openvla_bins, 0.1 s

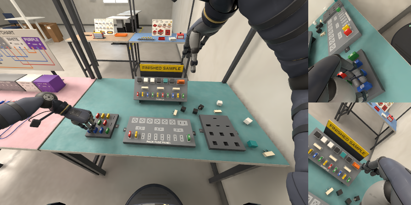R 124 -148 365, 0 71 71, 0 -71 71, 96, tips 15 -12 123, 21 106 124, 4 106 125, -13 107 122, -28 104 102. L -365 143 569, 0 71 71, -100 -5 4, 13, tips 15 -33 124, 23 -61 125, 6 -60 125, -10 -40 66, -21 -39 59. Base. Head 0 45. Camera 553, 0 -71 -71

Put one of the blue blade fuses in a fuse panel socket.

128 128 128 128 128 128 255 128 128 128 128 128 128 128 128 128 128 128 128 128 128 128 128 128 128 128 128 128 34 128 128 128 128 128 128 128 128 128 128 128 128 128 128 128 128 128 128 128 128
